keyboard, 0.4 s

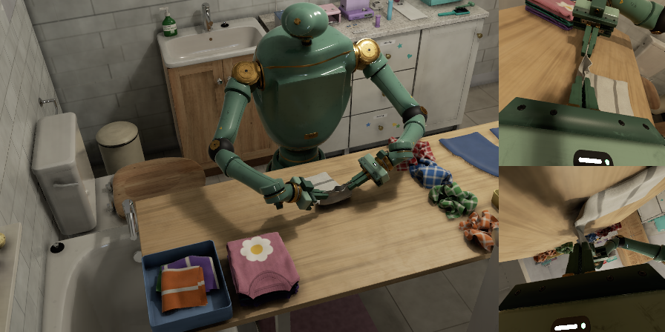R 169 1170 1312, 80 47 37, -33 -17 93, 3. L 266 1169 1354, -86 39 -34, -42 -13 90, 3. Base. Camera 1243, -4 62 79, 100 7 0

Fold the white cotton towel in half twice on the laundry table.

R> a8 r2 w16 k12 q3 l5 L> a8 r1 w16 k12 e4 l5
